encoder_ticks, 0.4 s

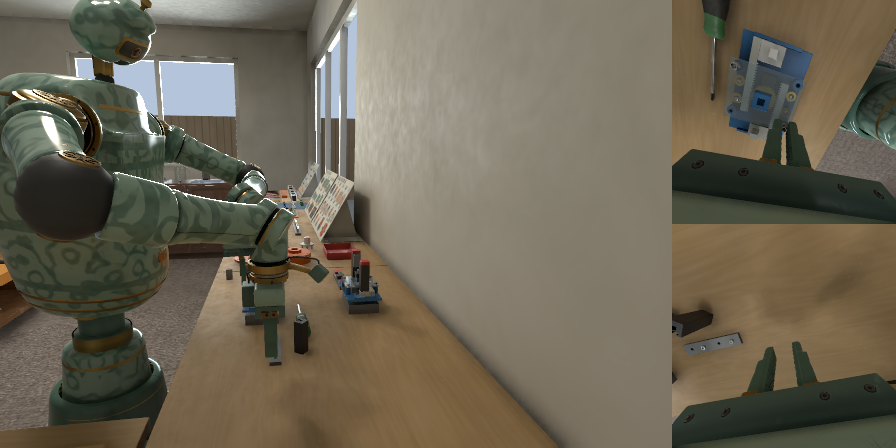R joints 70 61 -86 110 98 -91 -105, 415 -302 873, 0 0 -100, 5 -100 0, 24. L joints 70 25 -94 116 96 -106 43, 337 62 864, 0 1 -100, -99 -12 0, 8. Torso joints 354. Base. Camera 455 -958 1216, 11 97 -20, 99 -11 1
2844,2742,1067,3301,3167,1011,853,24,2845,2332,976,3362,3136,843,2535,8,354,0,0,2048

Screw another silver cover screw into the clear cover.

2844,2742,1067,3300,3167,1010,852,24,2819,2337,997,3367,3125,821,1933,0,353,0,0,2048
